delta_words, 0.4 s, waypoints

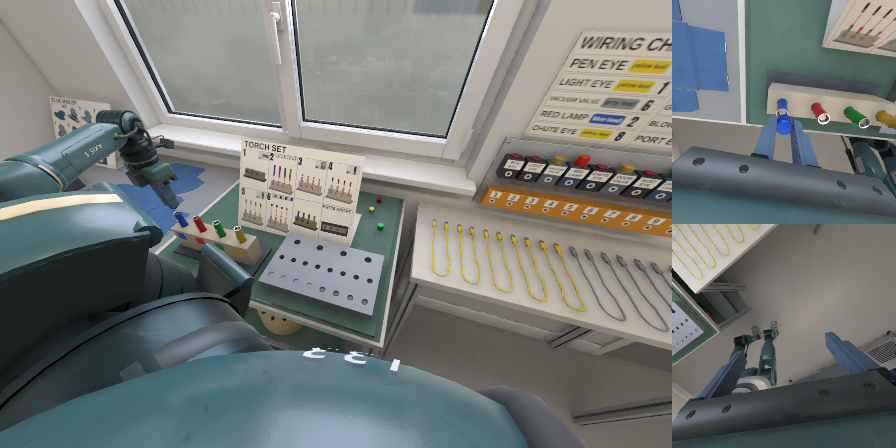R 481 92 -11, 0 100 0, 79 0 -61, 110. L -468 394 499, 0 100 -1, 91 0 -41, 20. Base. Head 38 44. Camera 590, 0 70 72, 100 0 0

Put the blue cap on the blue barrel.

R right 0 L left 2 down 12 away 1 tipaway 0 close 6 B500500500 E499500
